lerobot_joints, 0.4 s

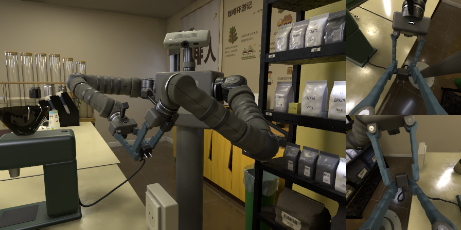R joints 99 41 -113 122 -112 19 11, 471 41 151, 21 80 -57, 97 -26 0, 34. L joints 54 30 -37 105 -128 122 -83, 475 55 184, -16 -61 -77, -97 26 0, 52. Camera 1077 511 386, -86 -49 -13, -50 87 0
{"right_j1.pos": 98.7, "right_j2.pos": 41.5, "right_j3.pos": -113.3, "right_j4.pos": 122.0, "right_j5.pos": -112.1, "right_j6.pos": 19.4, "right_j7.pos": 10.9, "right_grip.pos": 28, "left_j1.pos": 54.1, "left_j2.pos": 30.0, "left_j3.pos": -37.2, "left_j4.pos": 105.0, "left_j5.pos": -128.0, "left_j6.pos": 121.5, "left_j7.pos": -83.3, "left_grip.pos": 42}

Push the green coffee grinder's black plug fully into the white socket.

{"right_j1.pos": 98.7, "right_j2.pos": 41.5, "right_j3.pos": -113.3, "right_j4.pos": 122.1, "right_j5.pos": -112.0, "right_j6.pos": 19.3, "right_j7.pos": 10.9, "right_grip.pos": 0, "left_j1.pos": 53.7, "left_j2.pos": 29.9, "left_j3.pos": -37.4, "left_j4.pos": 105.3, "left_j5.pos": -128.2, "left_j6.pos": 121.1, "left_j7.pos": -83.0, "left_grip.pos": 10}
